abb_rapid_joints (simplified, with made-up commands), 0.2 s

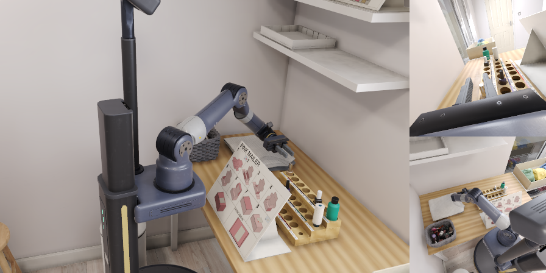R joints -22 77 52 -72 101 -48, 617 -2 175, 3 -99 -12, -100 -3 0, 26. Torso joints 534. Base. Camera -482 -1271 1034, 42 80 -44, 89 -45 4
MoveAbsJ [-21.7,77.4,51.6,-71.7,100.8,-48.1], v10, fine, tool0;
g_MoveTo 25.8;
Set_torso [534.3];
Set_base [0.0,0.0,0.0];

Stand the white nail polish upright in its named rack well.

MoveAbsJ [-22.1,77.0,51.6,-71.2,100.6,-46.2], v30, fine, tool0;
g_MoveTo 30.8;
Set_base [0.1,0.0,0.0];
